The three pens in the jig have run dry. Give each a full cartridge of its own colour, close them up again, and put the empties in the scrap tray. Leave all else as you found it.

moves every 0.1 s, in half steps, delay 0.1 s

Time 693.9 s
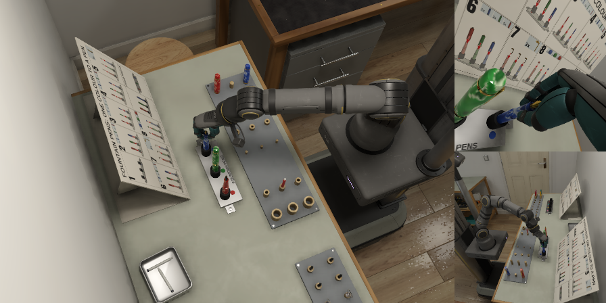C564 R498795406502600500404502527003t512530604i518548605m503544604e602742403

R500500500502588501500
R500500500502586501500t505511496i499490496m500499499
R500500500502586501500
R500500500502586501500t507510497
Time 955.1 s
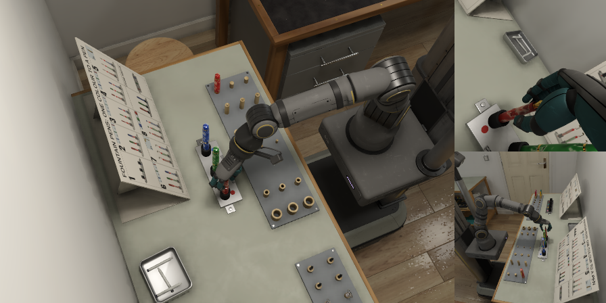C564 R512795374501600503427503432021t513523604i518557605m503557605e604737415

R495496503494374500500
R496498501494376498500
R498500501496394499500
R499500504496414499500
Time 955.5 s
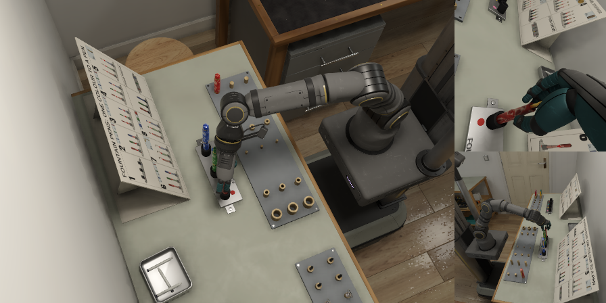C564 R511795374499600502485502401021t513523604i518557605m503557605e591742415

R501500504498446499500
R501500504499472498500
hold
hold
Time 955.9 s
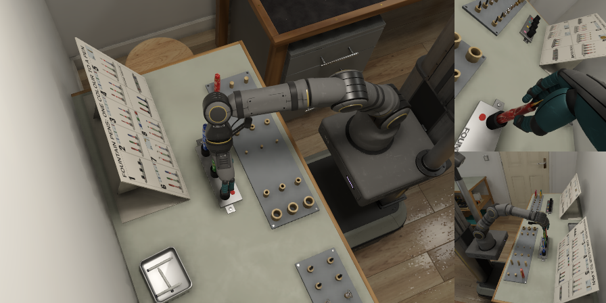C564 R511795374499600501515501401021t513523604i518557605m503557605e581749414

hold
hold
Rt500505500i500496500m500495500
hold
Ri500496500m500495500
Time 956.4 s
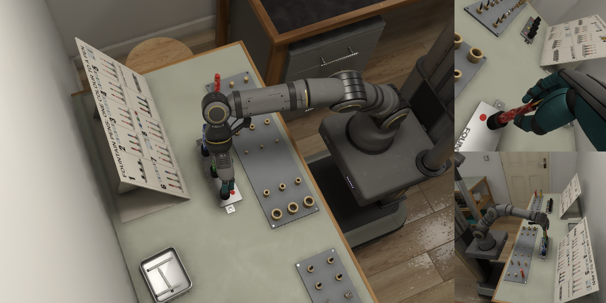C564 R511795374499600501516501401017t513525604i518555605m503554605e580750415

Rt500504500i500496500m500495500
Ri500496500m500495500
Rt500504500i500496500m500494500
Rt500501500i500501500m500494500
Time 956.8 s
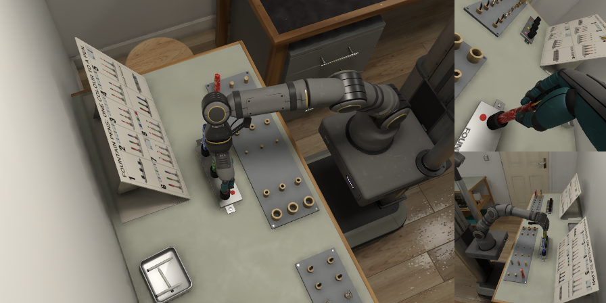C564 R511795374499600501516501401008t513529604i518551605m503548606e580750415

Rt500502499i500499499m500499499
Rt500507497i500495498m500499498
Rm500498498
Rt501508498i500495499
Rt501508498i499494499m500497499
hold
Rt501509498i499493498m501497499
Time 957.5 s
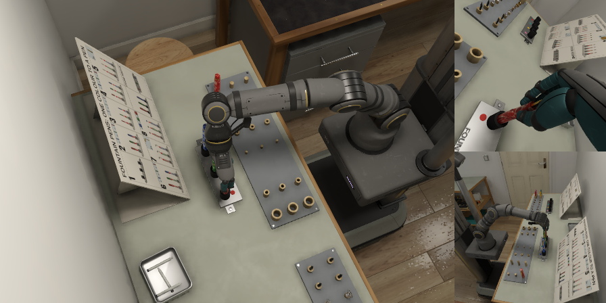C564 R511795374499600501516501401005t513530604i518550605m503546605e580750415

Rt501509497m501496498
Rt501510497
Ri500492497
R500498500500508500500
R499498502500522500500
R499498502500544500500
R499498502500568500500
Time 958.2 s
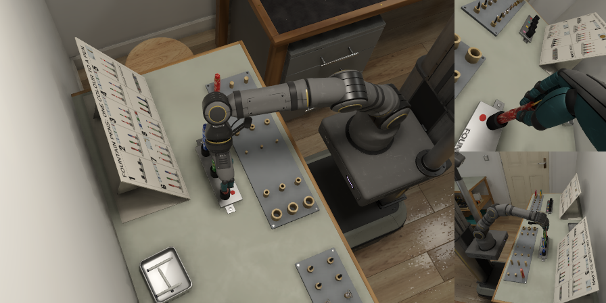C564 R511795374500600501512501401005t513530604i518549605m504546605e581749415

R500500500500586500500t502511496
R502498501499596502500m500497499
R502498501499600502500t502512496
R500498500499600502500t502513496i499492497
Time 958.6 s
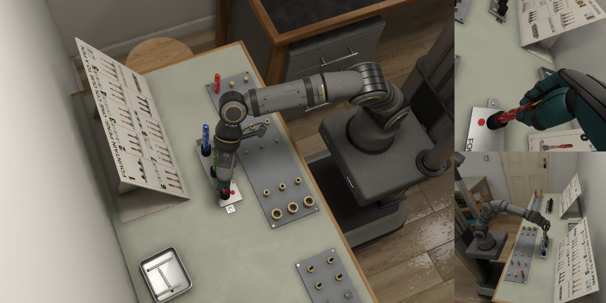C564 R511795374500600501472501404004t513530604i518549605m504546605e592742416

R501498498500600500500t502513495m500496498
R498500499500600500500e559484487
R499500498500602500500
R499500498502602501500
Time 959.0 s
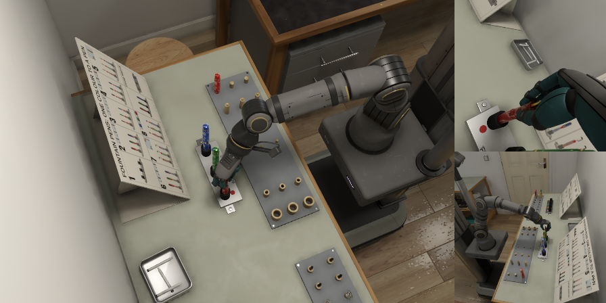C564 R512795374501600501426502433004t513531604i518549605m503546605e603737416

R499498498501602502500
R499498498501602502500
R499498498501602502500
R498498499501602502500
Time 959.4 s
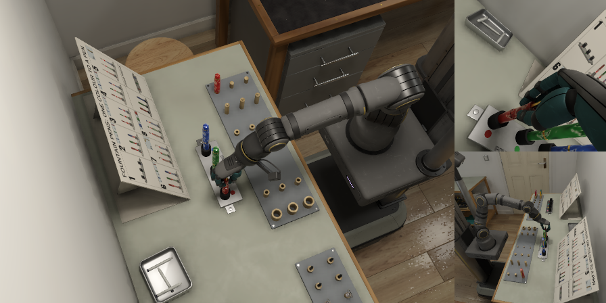C564 R512795374502600501402502482004t513531604i518548605m503546605e609737409

R498498499503602503500
R496498499504602501500
R496498499502602501500
R496498499502602501500
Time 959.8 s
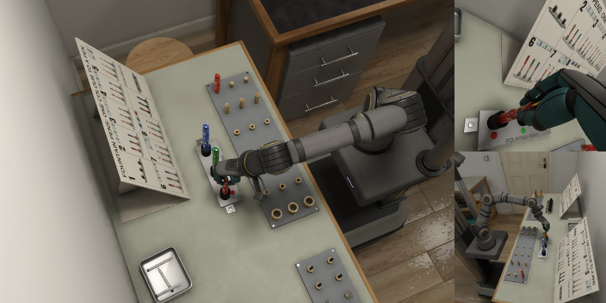C564 R512795374501600500407501536004t513531604i518548605m503546605e610745395

R498498499502602501500
R498498499502602499500
R498500499501594498500
R498500501501578498500
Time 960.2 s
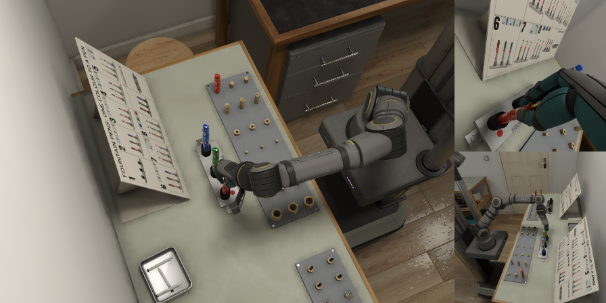C564 R512795373501600499440501580004t512531604i518548605m503547606e601757386

R499500502501556498500
Rt504512496i499492497m501494498
R499500502501516498500
hold
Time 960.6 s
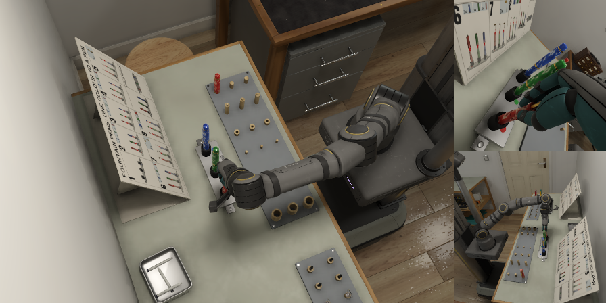C564 R511795373501600499471501596004t512531604i518548605m503548606e588766387

hold
hold
hold
Rt502506498i499496498m500497498
Rt499500500i500501500m500499500
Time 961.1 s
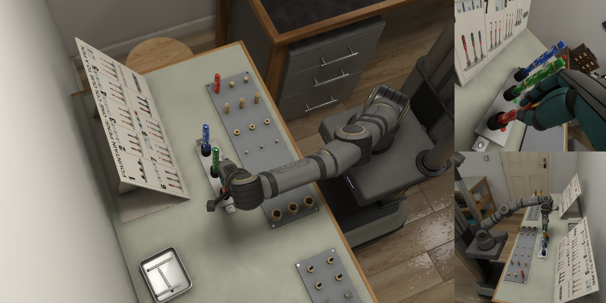C564 R511795373501600499474501597004t513531604i518548605m503547606e586767387

Rt500499500m500501500
Rt500499500i500501500m500502500
Rt501498500i500502500m500502500
Rt501497500i500503500m500503500
Rt501494500i500507500m501509499
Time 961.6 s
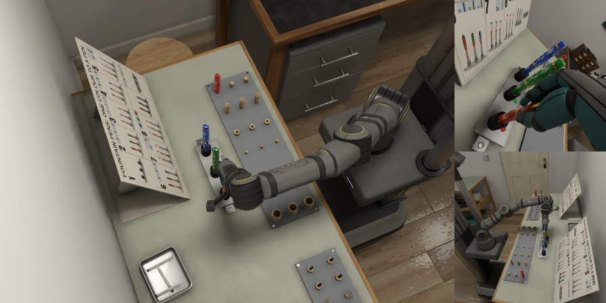C564 R511795373501600499474501597009t512528604i518550605m503550606e586767387

Rt500495500i500505500m500507499
Rm500504499
hold
hold
hold
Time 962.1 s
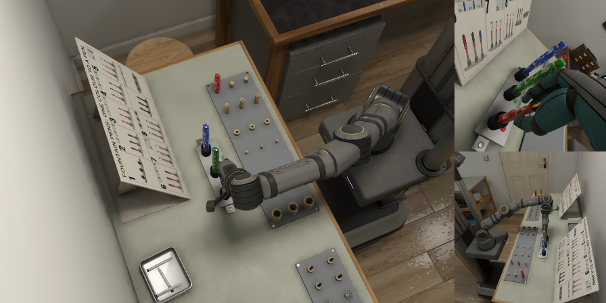C564 R511795373501600499474501597020t513523604i518556605m503557605e586767387

R499500502500490500500
R501500502500472500500
R502498501500444500500e581452481
R504498501500416500500
R504498501500394500500
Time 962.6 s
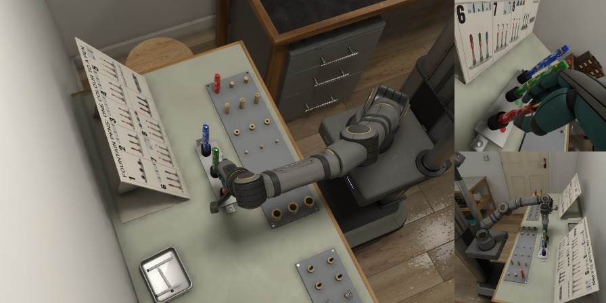C564 R511795373501600499462501593021t513523604i518556605m503557605e592764386

R503500503500382500500
R501502502500378500500
R501502502499376502500
R501502502499376502500
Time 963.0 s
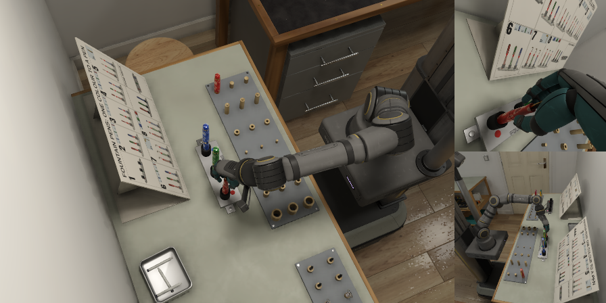C564 R512794373502600500417502556021t513523604i518556605m503557605e607750390

R501502502499376502500
R501500502499376502500
R501498502499376502500
R499494502498376501500
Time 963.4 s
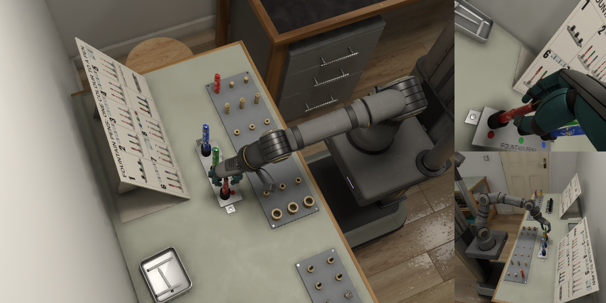C564 R512796374502600501400502492021t513523604i518556605m503557605e609739407

R499492502498376501500
R498492501496376501500
R498492501496374501500
R496494501494374500500e414538493
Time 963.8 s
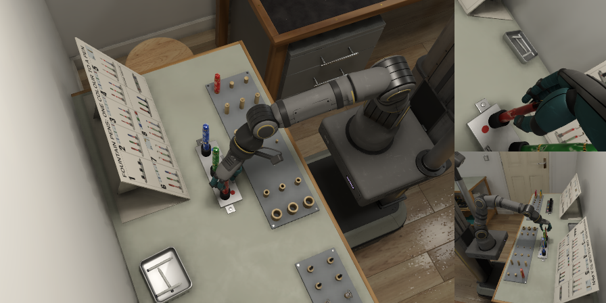C564 R512795374501600503427503432021t513523604i518556605m503557605e603737416

R496496501494374500500
R496498501494384498500
R497500503496402499500
R499500504499430498500
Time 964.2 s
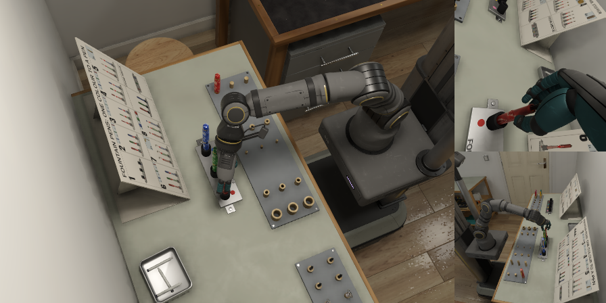C564 R512795374499600502485502401021t513523604i518556605m503557605e589743415

R499500504499460498500
R499500502
hold
hold
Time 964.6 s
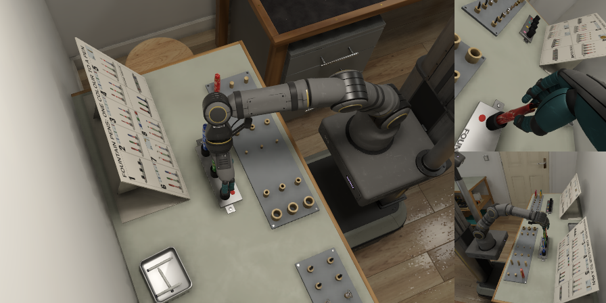C564 R511795374499600501515501401021t513523604i518556605m503557605e581750414

hold
Rt500502500i500498500m500497500
Rt500504500i500496500m500495500
Rm500495500
Rt500504500i500496500m500495500
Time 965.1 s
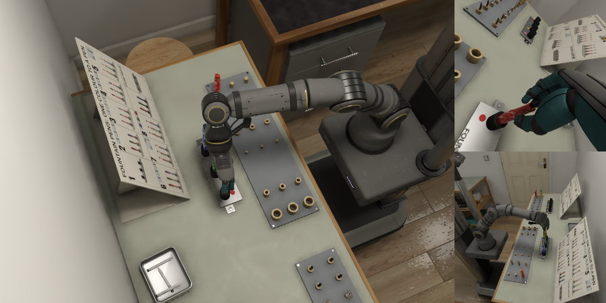C564 R511795374500600501516501401017t513525604i518554605m503554605e580750414

Rt500503500i500496500m500495500
Rt500503500i500496500m500495500
Rt500504500i500496500m500495500
Rt500499500i499500500m500495500
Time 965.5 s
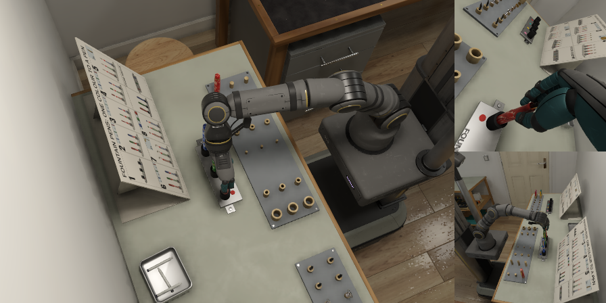C564 R511795374500600501516501401008t513528604i518550605m503548605e580750414

Rt500501500i499499500m500498500
Rt501506498i499496499m500499499
Rt501511496i500493497m500499498
Rt501510497
Ri500493498m500497499
Rt501509497
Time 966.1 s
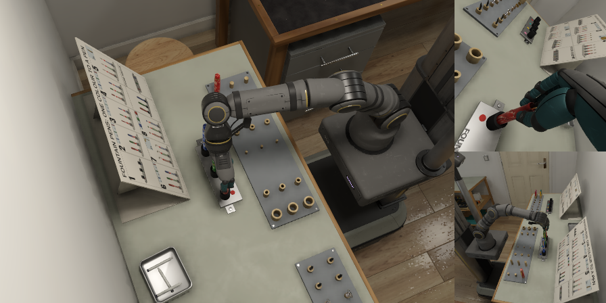C564 R511795374500600501516501401005t513530604i518548605m503545605e580750414

Rt501510497i499493498
R500500500500502500500
R499500502500514500500i499492497
R499498502500532500500t501511497
R500500500500556500500
R502498501500578500500
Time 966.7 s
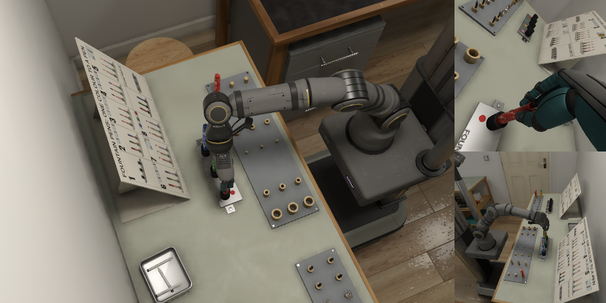C564 R511795374500600501510501400004t512529604i518548605m503545605e582749415

R502500501499592502500t502512496
R501500502499598502500m501497498
R499500502500600500500t502513495i499491497
R500500500500602500500m501496498
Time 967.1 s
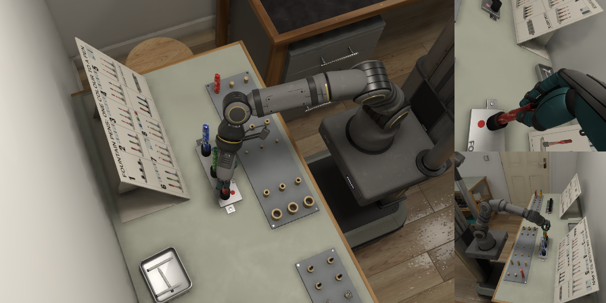C564 R512795374500600501465501406004t512530604i518548605m503545605e594740416

R500500500500602500500
R502500501502602501500t502512496i499491496e557486486
R500500500500600500500
R500500500500600500500
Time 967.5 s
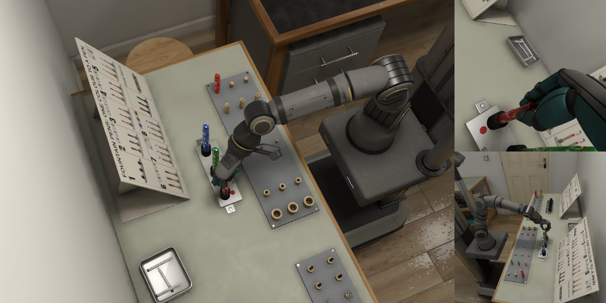C564 R512795374501600501421502439004t512531604i518548606m504546605e604736416

R500500500499600502500
R500500500501602502500e528528421
R500498500503602503500
R500498500504602501500
